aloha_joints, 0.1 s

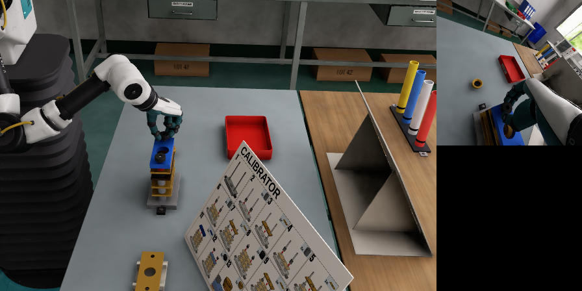R joints 11 37 117 55 -86 -17, 455 -299 970, 0 0 -100, 79 61 0, 19, tips 14 29 124, 23 63 125, 6 63 125, -10 43 56, -22 42 51. Torso joints 400. Base. Camera 498 -1347 1683, 8 81 -58, 100 -8 3
[0.200, 0.646, 2.035, 0.959, -1.500, -0.291, 0.20, 0.014, 0.029, 0.124, 0.023, 0.063, 0.125, 0.006, 0.063, 0.125, -0.010, 0.043, 0.056, -0.022, 0.042, 0.051, 0.400, 0.000, 0.000, 0.000]

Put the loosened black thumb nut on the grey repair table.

[0.250, 0.668, 1.971, 1.096, -1.545, -0.465, 0.05, 0.016, 0.054, 0.115, 0.021, 0.051, 0.121, 0.006, 0.049, 0.119, -0.010, 0.043, 0.056, -0.021, 0.041, 0.052, 0.400, 0.000, 0.000, 0.000]
